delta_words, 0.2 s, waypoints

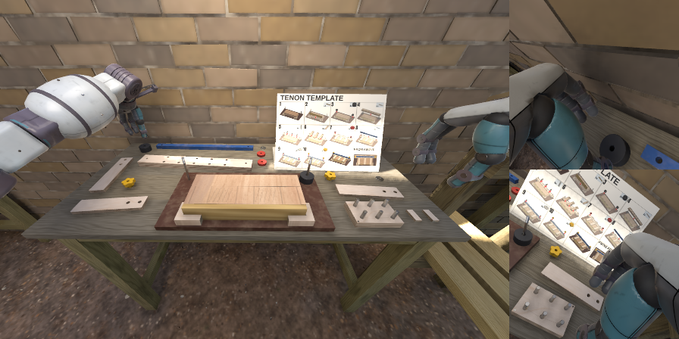R 393 211 292, 0 100 0, 1 0 100, 59, tips 22 18 153, 30 97 154, 5 98 154. L -532 331 725, 0 100 0, 83 0 -55, 65, tips 21 -15 153, 30 -101 155, 6 -101 154. Camera 426, 0 60 80, 100 0 0

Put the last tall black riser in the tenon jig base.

R right 0 open 1t500500500i500500500m500500500 L down 1 tipaway 0 open 1t500500500i500500500m500501500
